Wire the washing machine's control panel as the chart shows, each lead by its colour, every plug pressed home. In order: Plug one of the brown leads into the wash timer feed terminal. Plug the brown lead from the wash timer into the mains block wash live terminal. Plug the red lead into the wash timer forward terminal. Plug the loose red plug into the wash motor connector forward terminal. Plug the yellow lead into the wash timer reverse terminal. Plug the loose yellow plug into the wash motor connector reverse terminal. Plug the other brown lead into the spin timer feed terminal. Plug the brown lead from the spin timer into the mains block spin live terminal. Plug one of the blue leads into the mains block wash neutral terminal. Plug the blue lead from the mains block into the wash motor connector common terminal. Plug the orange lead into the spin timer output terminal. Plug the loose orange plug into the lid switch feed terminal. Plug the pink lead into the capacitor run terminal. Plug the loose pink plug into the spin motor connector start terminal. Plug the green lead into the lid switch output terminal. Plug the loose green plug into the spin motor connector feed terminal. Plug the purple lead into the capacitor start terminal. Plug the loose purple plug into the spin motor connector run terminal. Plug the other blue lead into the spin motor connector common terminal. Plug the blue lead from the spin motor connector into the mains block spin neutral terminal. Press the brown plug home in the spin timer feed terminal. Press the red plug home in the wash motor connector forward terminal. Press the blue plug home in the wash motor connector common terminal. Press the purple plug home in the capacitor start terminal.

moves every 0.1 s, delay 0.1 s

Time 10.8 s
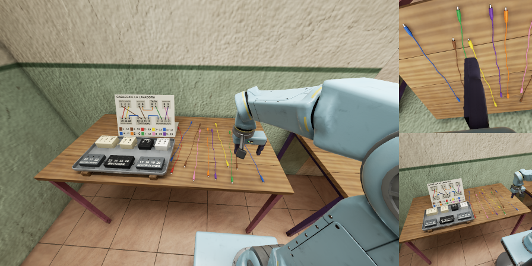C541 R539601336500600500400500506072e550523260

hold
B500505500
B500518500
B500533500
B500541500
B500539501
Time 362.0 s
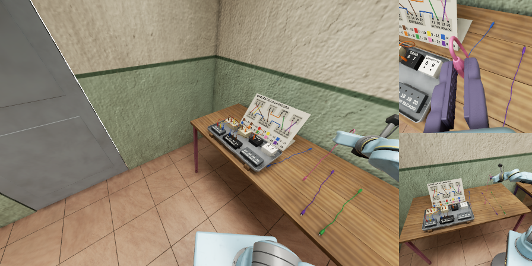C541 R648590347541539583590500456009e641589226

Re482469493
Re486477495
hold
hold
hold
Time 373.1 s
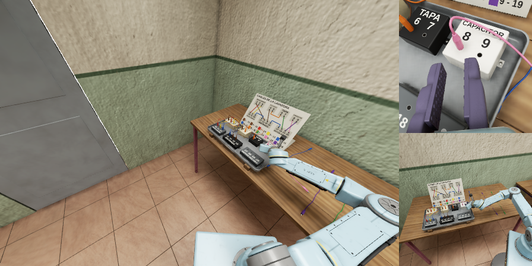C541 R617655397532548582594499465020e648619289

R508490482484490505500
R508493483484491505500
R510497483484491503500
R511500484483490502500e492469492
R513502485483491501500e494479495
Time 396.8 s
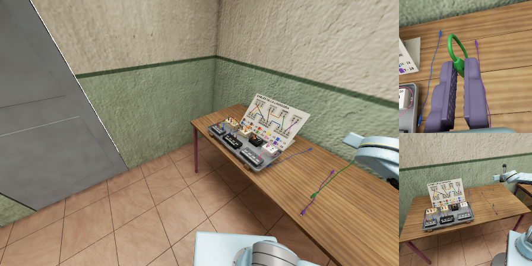C541 R660592336574542552558500418009e643588232

R484498514500495500500e501495511
R485497514500495500500e501495512
R485498514500496500500e500496513
R484499515500496500500e500496514
R485498515500496500500e500496513
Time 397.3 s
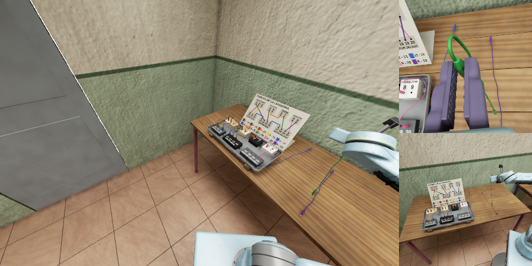C541 R651591344570542558564500423009e643585239

R486497514500496500500e501496513
R488498511500497500500
R491499508500497500500
R496500504
hold
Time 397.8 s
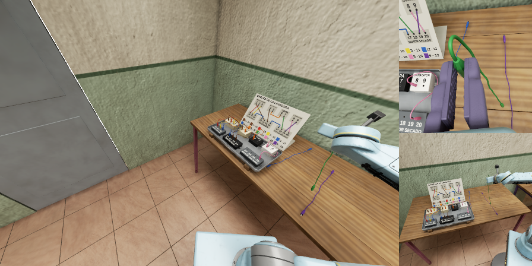C541 R644590350566542563569500428009e643583245

hold
hold
hold
hold
hold
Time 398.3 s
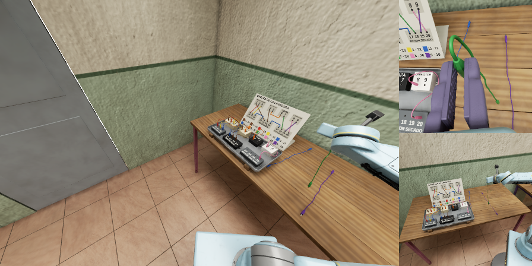C541 R644590351565542563570500428009e643583245

hold
hold
hold
hold
hold
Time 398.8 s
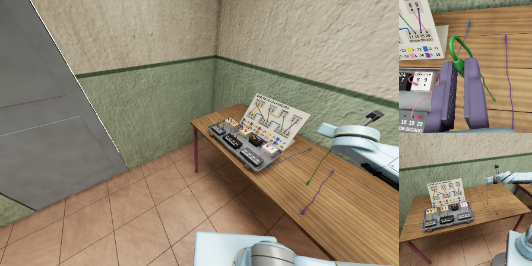C541 R644590351565542563570500428009e643583245

hold
hold
hold
hold
hold
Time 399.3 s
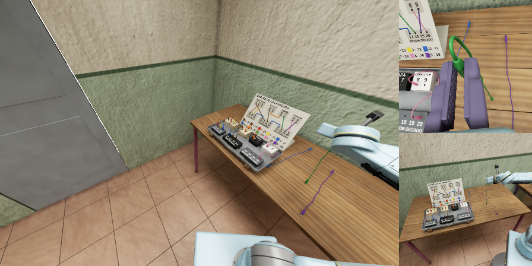C541 R644590351565542563570500428009e643583245

hold
hold
hold
hold
hold
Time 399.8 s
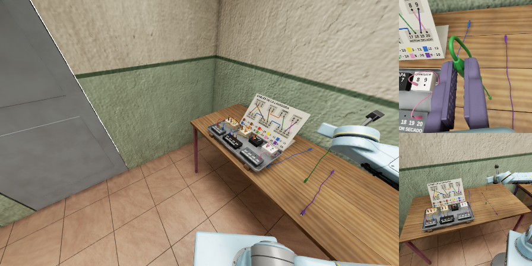C541 R644590351565542563570500428009e643583245

hold
hold
hold
hold
hold
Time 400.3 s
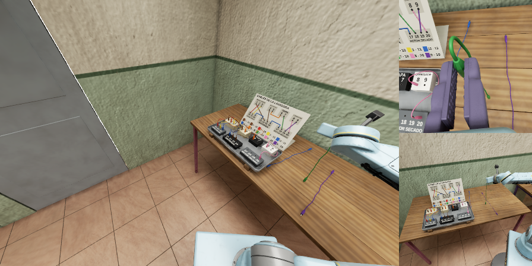C541 R644590351565542563570500428009e643583245

hold
hold
hold
hold
hold
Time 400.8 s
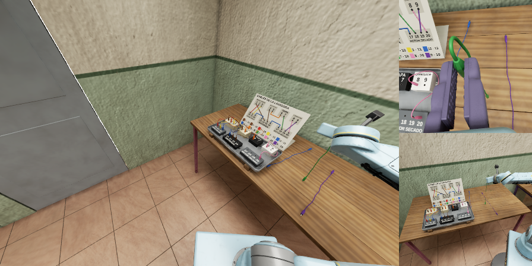C541 R644590351565542563570500428009e643583245

hold
hold
hold
hold
hold
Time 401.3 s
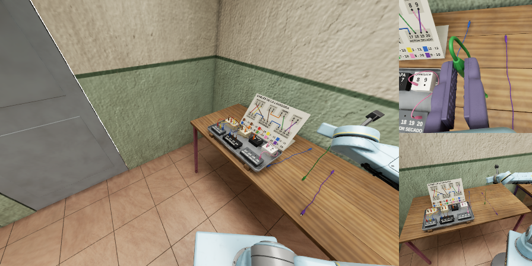C541 R644590351565542563570500428009e643583245

hold
hold
hold
hold
hold
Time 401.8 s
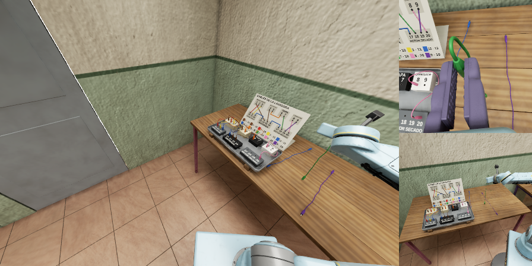C541 R644590351565542563570500428009e643583245

hold
hold
hold
hold
R500503500
R500506499
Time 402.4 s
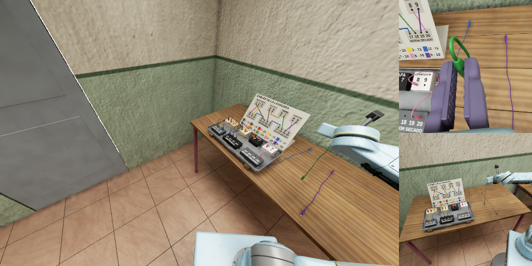C541 R644590351565542563569500428009e643583245

R501510497
R502514495
R502515495e505513496
R501514496e505513498
R499514499
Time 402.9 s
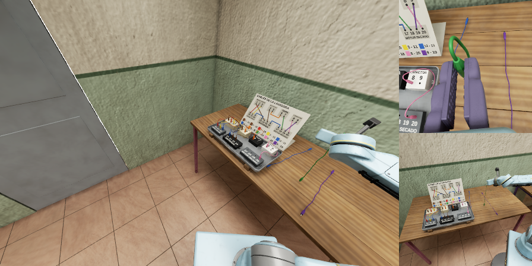C541 R644597349565542563570500428009e644587243

R498512502
R497513506
R496514508
R494515511e504506515
R492516514e504506520
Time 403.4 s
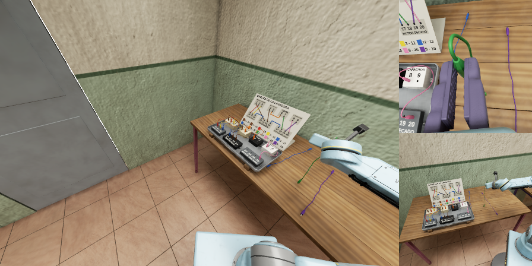C541 R643604351565542563569500428009e646590246

R491517517e503504522
R490516518e502504523
R488515521500499500500e503506526
R487515524500497500500
R484515528500495500500
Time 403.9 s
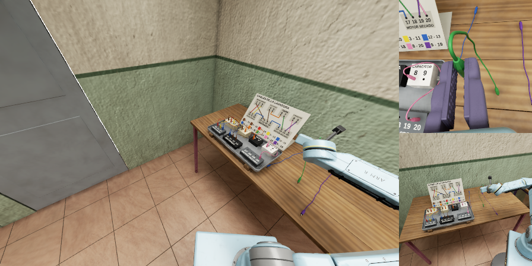C541 R637612361565542564570500429009e648593258

R482516530500494500500e502515531
R481516533500493500500e502519533
R481517533501493500500e500519533
R481519532501493500500e499519531
R482521531500493500500e498521530
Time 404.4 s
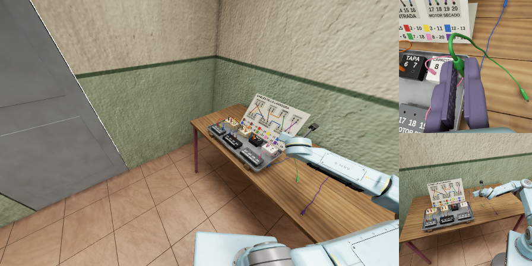C541 R627621379557542571578500438009e648600276

R484521530500493500500e498522527
R484522530500493500500e497523526
R485521530500494500500e495522526
R487519529500496500500e493520526
R487519529
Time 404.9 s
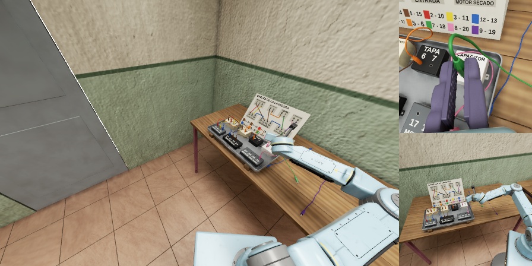C541 R619633395548542577585500447009e646612291

R487520529500499500500
R488519528
R488518527e488515526
R489519528e487518526
R491520527
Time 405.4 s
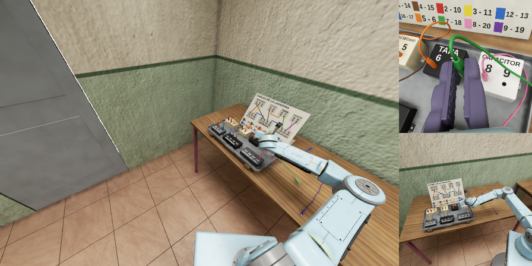C541 R612643411547542577585500448009e640620306

R493519524
R495518521
R496518519
R496521518
R497520514
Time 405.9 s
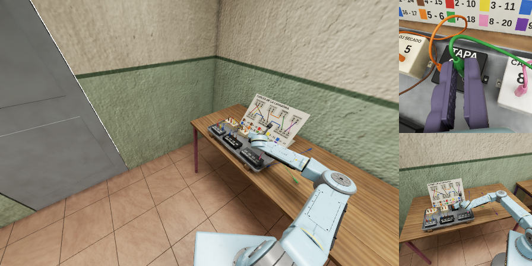C541 R609655423547542577585500448009e634628317

R499517508e495515505
R500515504
R500514501
R500511499
R501507499
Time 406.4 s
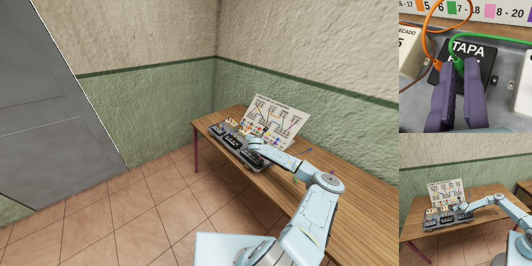C541 R608664427547542578586500448009e631635320

R501503500
hold
hold
hold
hold
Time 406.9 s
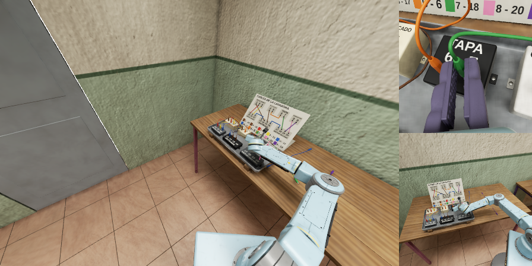C541 R609665426547542578586500448009e631636320

hold
hold
hold
hold
hold
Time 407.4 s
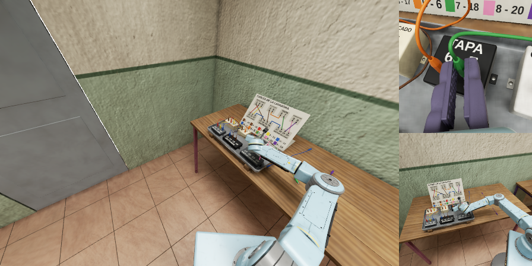C541 R609665426547542578586500448009e631636320

hold
hold
hold
hold
hold
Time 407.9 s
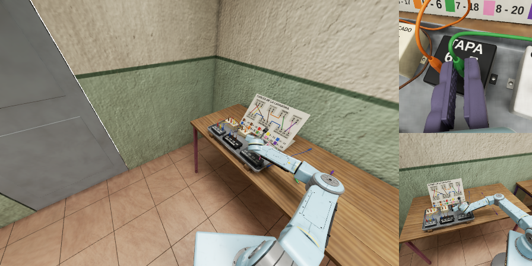C541 R609665426547542578586500448009e631636320

hold
hold
hold
hold
hold
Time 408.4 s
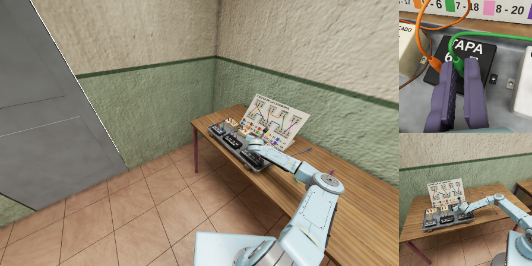C541 R609665426547542578586500448009e631636320

hold
hold
hold
hold
hold
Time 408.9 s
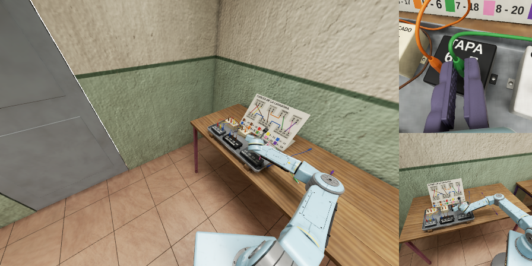C541 R609665426547542578586500448009e631636320

hold
hold
hold
hold
hold
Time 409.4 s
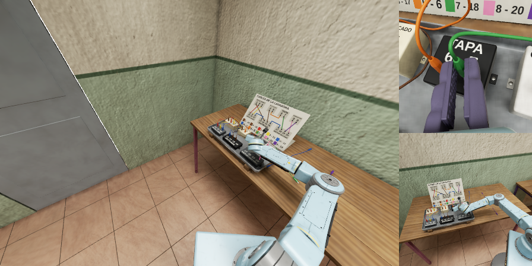C541 R609665426547542578586500448009e631636320

hold
hold
hold
hold
hold
